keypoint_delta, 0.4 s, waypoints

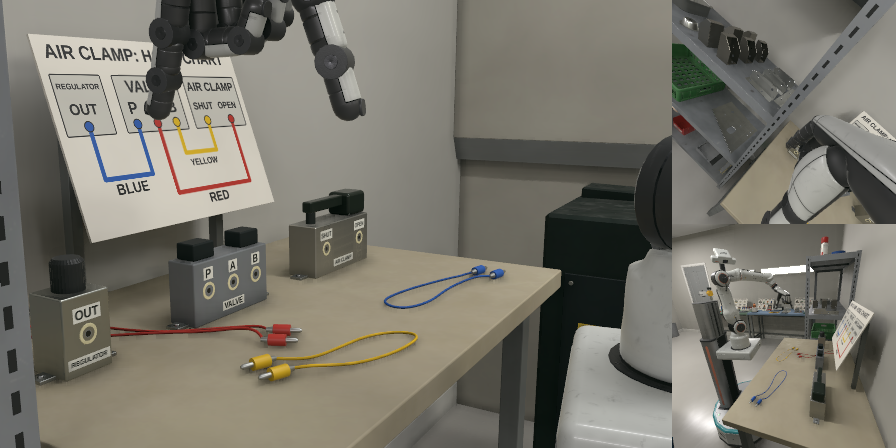R -69 5 540, 0 100 0, -93 0 36, 97, tips 21 -16 175, 22 143 178, 9 62 105, -14 57 94, -30 55 85. Base. Camera 338, 0 19 98, 100 0 0

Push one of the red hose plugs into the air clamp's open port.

R502499501503501498494500501t500500500i500505498m500500500l500500500 B474409501
